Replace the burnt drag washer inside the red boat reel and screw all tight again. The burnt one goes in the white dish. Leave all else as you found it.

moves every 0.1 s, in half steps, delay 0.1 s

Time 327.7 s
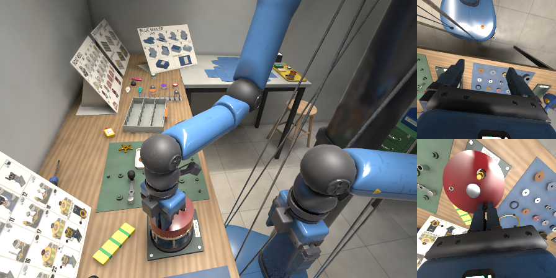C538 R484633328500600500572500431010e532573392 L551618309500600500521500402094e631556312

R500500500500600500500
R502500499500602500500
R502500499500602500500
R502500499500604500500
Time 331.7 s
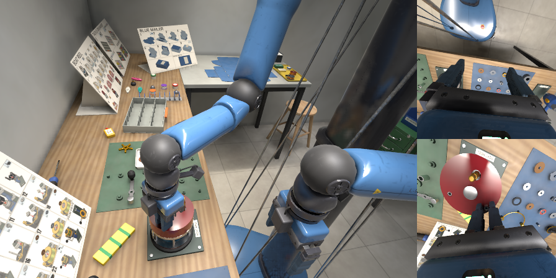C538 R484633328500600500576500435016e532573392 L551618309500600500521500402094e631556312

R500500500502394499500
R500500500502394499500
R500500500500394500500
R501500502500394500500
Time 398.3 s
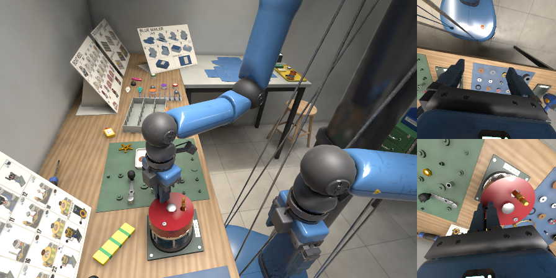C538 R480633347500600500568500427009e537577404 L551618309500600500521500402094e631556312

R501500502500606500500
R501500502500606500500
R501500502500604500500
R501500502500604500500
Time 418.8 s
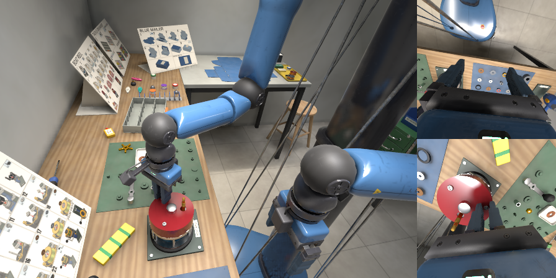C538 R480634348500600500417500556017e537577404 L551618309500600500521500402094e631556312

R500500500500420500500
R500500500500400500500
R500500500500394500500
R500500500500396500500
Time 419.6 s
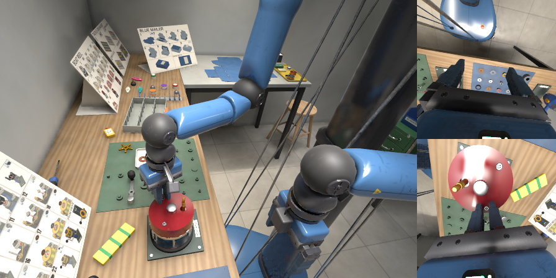C538 R480634348500600500435500424017e537577404 L551618309500600500521500402094e631556312

R500500500500396500500
R500500500500394500500
R500500500500394500500
R500500500500396500500
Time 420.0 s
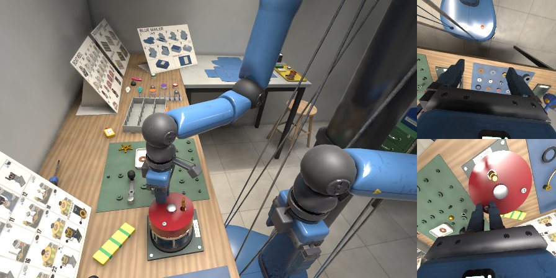C538 R480634348500600500509500400017e537577404 L551618309500600500521500402094e631556312

R500500500500396500500
R500498500501394502500
R500498500501394502500
R500500500502396499500
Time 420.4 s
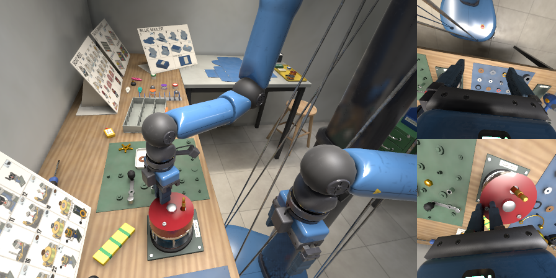C538 R480634348500600500571500430017e537577404 L551618309500600500521500402094e631556312

R500500500502396499500
R500500500500396500500
R500500500500394500500
R500500500500410500500
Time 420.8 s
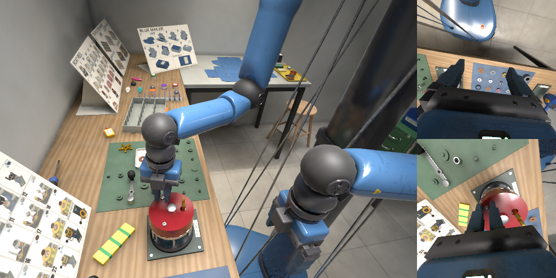C538 R480634348500600500600500502017e537577404 L551618309500600500521500402094e631556312

R500498500500438500500
R500500500500466500500
R500500500
R500500500500498500500
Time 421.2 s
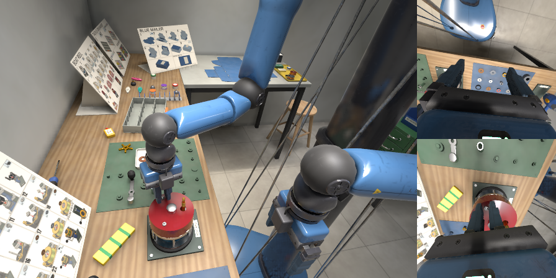C538 R480634348500600500587500550017e537577404 L551618309500600500521500402094e631556312

hold
R500500500500500500484
hold
hold
hold
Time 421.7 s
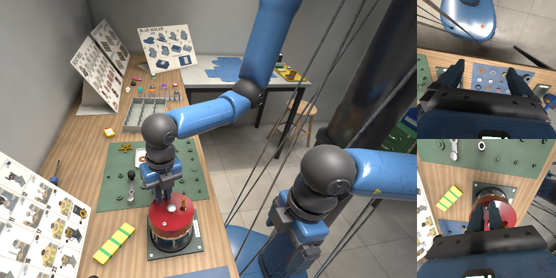C538 R480634348500600500586500551010e537577404 L551618309500600500521500402094e631556312

hold
hold
R501498502500508500500
R501498502500524500500
R500498500500550500500
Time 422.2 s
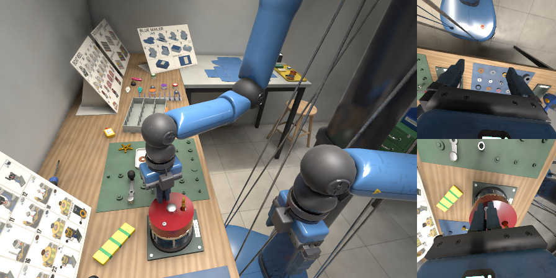C538 R480634348500600500588500547009e537577404 L551618309500600500521500402094e631556312

R500498500500580500500
R500498500500598500500
R500498500500604500500
R500498500500604500500
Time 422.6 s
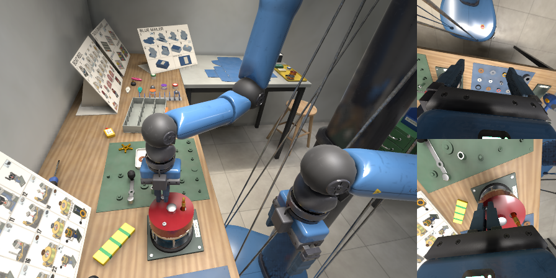C538 R480634348500600500600500496009e537577404 L551618309500600500521500402094e631556312

R500498500500604500500
R500498500500604500500
R500498500500606500500
R500498500500606500500
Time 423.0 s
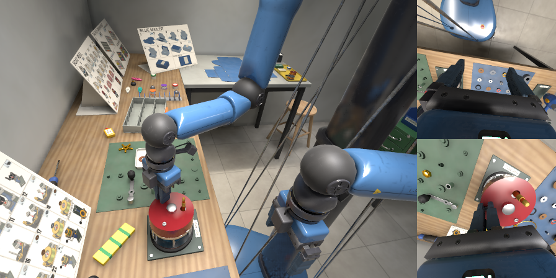C538 R480634348500600500567500426009e537577404 L551618309500600500521500402094e631556312

R500498500500604500500
R500498500500606500500
R498498501501606502500
R498498501501604502500
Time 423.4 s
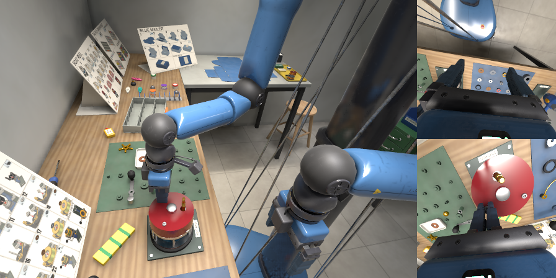C538 R480634348500600500493500400009e537577404 L551618309500600500521500402094e631556312

R498498501500604500500
R498498501498606501500
R500498503498606501500
R500498503501604502500
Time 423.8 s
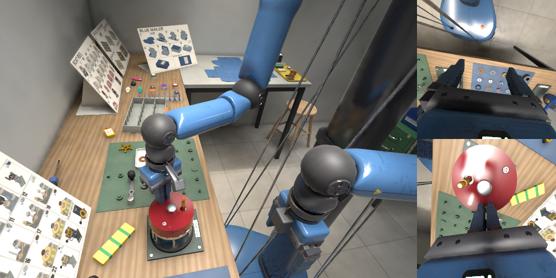C538 R480634347500600500423500436009e537577404 L551618309500600500521500402094e631556312

R501498502500604500500
R501498502500606500500
R501498502500606500500
R501498502500590500500
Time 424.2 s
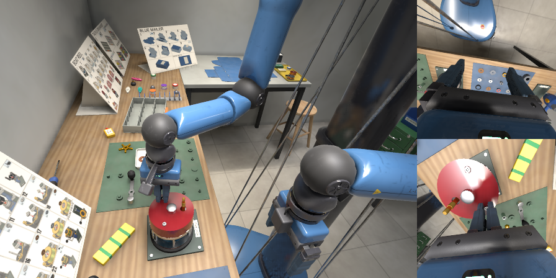C538 R480634347500600500401500510009e537577404 L551618309500600500521500402094e631556312

R501498502500562500500
R501498502500534500500
R501498502500514500500
hold
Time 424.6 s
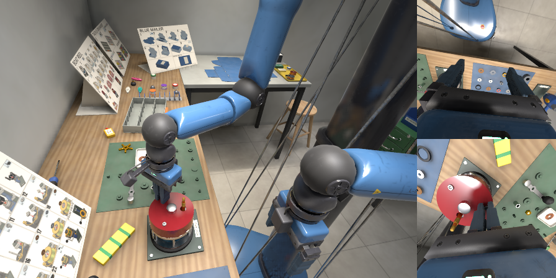C538 R480634348500600499418500557009e537577404 L551618309500600500521500402094e631556312

hold
R501498502502500499514
R501498502502500499507
hold
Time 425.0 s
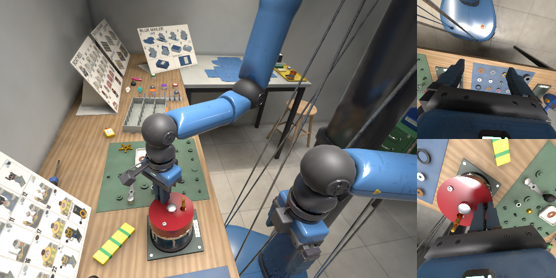C538 R480634348500600500418500558010e537577404 L551618309500600500521500402094e631556312

hold
hold
hold
hold
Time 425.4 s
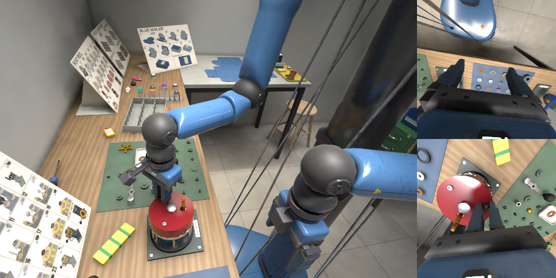C538 R481634348500600500418500558017e537577404 L551618309500600500521500402094e631556312

hold
hold
R498480501500498500500
R496464508500488500514
R487480526500456500500
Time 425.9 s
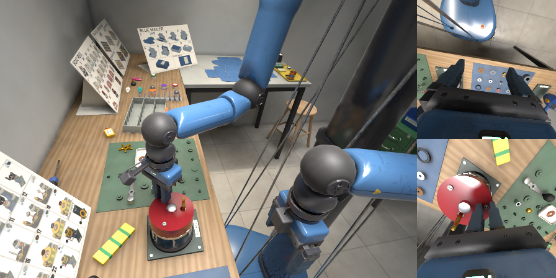C538 R480633348500600500418500557017e537577404 L551618309500600500521500402094e631556312

R478510546500422500500
R474530557500406500500
R472540561500402500500
R470542559500400500500
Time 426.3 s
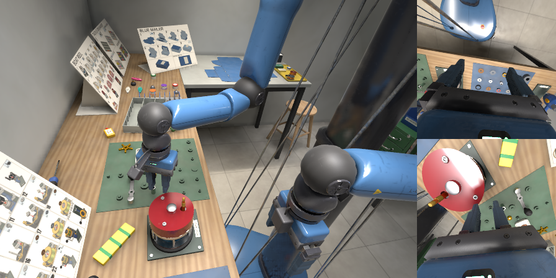C538 R475634358500600500400500501031e538577408 L551618309500600500521500402094e631556312

R472544558501400502500
R472548558501400502500
R474550557500402500500
R481546541500430500500
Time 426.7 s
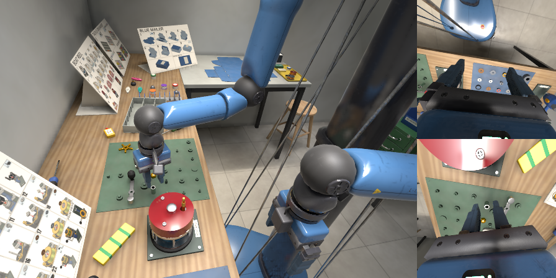C538 R469645371500600500427500432031e538577410 L551618309500600500521500402094e631556312

R491540520501466502500
R497526505501488502500
hold
hold
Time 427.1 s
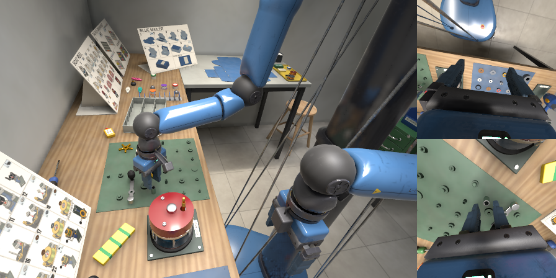C538 R467652375500600500446500416031e537577410 L551618309500600500521500402094e631556312

hold
R502512499
R502524499
R500524500
